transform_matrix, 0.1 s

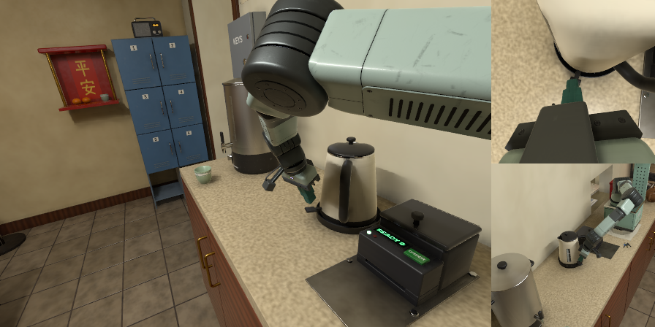R 576 -67 81, 7 -42 -90, -98 -17 1, 0. Camera 60 328 450, 87 -35 -36, -41 -91 -10
matrix: 0.161 -0.985 0.068 0.576 -0.890 -0.175 -0.421 -0.067 0.426 0.007 -0.905 0.081; gripper: 0.000

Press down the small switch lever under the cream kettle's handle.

matrix: 0.158 -0.985 0.071 0.581 -0.894 -0.174 -0.414 -0.072 0.420 0.002 -0.908 0.061
